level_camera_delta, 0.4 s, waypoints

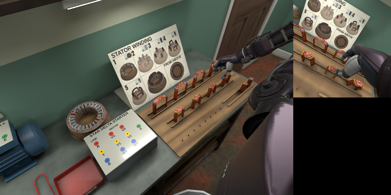R 317 527 611, -22 96 -17, -62 -1 78, 20, tips 13 17 104, 13 62 105, 6 37 62, -8 34 56, -18 33 50. Base. Camera 674, -3 74 67, 100 4 0

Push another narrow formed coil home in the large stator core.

R661537516495501506501t500500500i500500500m500500500r500500500l500500499 B500500500
